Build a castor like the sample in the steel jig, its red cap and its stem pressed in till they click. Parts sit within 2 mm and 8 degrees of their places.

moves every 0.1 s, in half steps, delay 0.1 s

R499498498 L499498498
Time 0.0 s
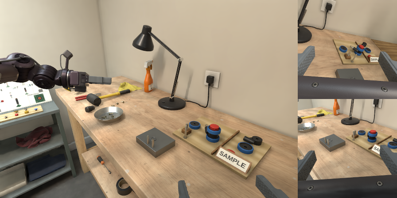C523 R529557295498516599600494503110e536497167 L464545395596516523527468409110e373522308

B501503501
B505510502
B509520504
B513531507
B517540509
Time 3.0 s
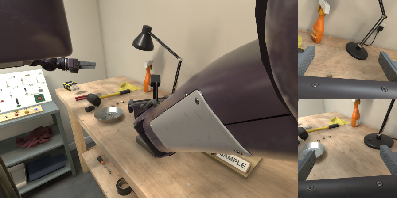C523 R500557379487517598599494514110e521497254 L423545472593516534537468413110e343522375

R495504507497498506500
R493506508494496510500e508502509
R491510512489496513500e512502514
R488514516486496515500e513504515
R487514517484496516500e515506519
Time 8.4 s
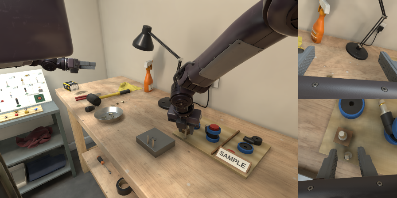C523 R537596386521589540589500455034e545489298 L423545472593516534537468413110e343522374

R501498497500500500466
hold
R499500498
hold
hold
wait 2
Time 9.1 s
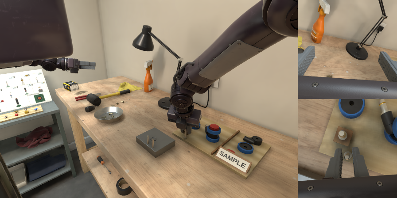C523 R537596386521589540589500455009e545490298 L423545472593516534537468413110e343522374

hold
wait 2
R496484498
R491470496
R467468491500498500500
R440472484500496500500
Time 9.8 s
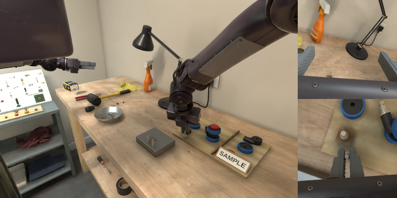C523 R536593385521589540589500455007e546488297 L423545472593516534537468413110e343522374

R418478478500496500500
R407484475500496500500
R404490477500494500500
R412496479500494500500
R433504483e498514517
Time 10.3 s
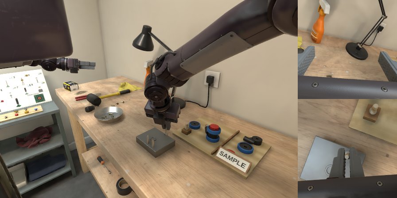C523 R514587380519589541591500459007e545490296 L423545472593516534537468413110e343522374

R456508488
R480504493501498502500
hold
hold
hold
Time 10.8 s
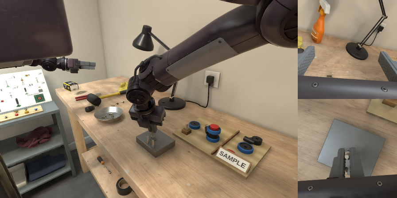C523 R503588378517589542592500461007e544492298 L423545472593516534537468413110e343522375

R499500498
hold
R502502499
R504508500
R502512499
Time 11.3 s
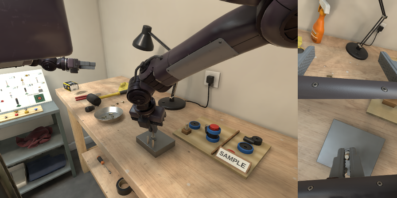C523 R504589378517589542592500461007e544493298 L423545472593516534537468413110e343522375

R499512498502500499500
R501508497
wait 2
R499500498
hold
R499500498500500500529
hold
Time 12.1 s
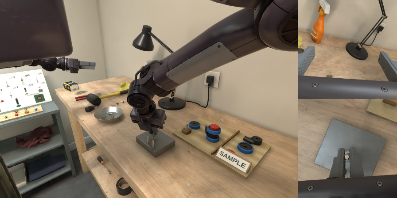C523 R504591378518589542592500461007e544493299 L423545472593516534537468413110e343522375

hold
hold
hold
hold
hold
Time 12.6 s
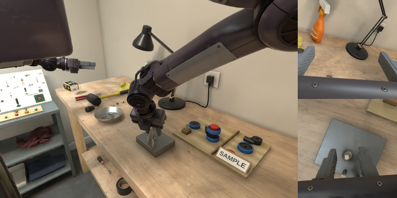C523 R504591378518589542592500461036e544494299 L423545472593516534537468413110e343522375

hold
R501480497
R501462497
R502452499
R503452501500502500530
R519468510500510500500
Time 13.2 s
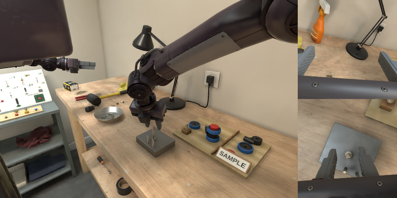C523 R504583378518589542592500461036e545491297 L423545472593516534537468413110e343522375

R540484521500518500500
R554496529500524500500
R561502534501530497500
R560506533501534497500
R556506530502534499500
